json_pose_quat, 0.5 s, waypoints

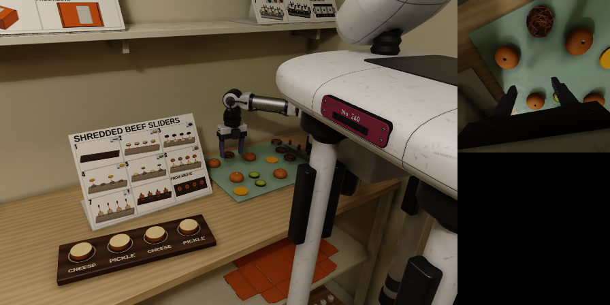R 784 72 82, -1 1 -100, 7 -100 -1, 70. Base. Camera -354 518 673, 84 -32 -43, -35 -94 2
{"arm": {"position": [0.784, 0.072, 0.082], "rotation": [0.004, -0.999, -0.033, 0.005], "gripper": 0.070}, "base": [0.000, 0.000, 0.000]}

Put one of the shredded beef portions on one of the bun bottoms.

{"arm": {"position": [0.887, 0.046, 0.067], "rotation": [0.002, -0.998, -0.066, 0.001], "gripper": 0.074}}
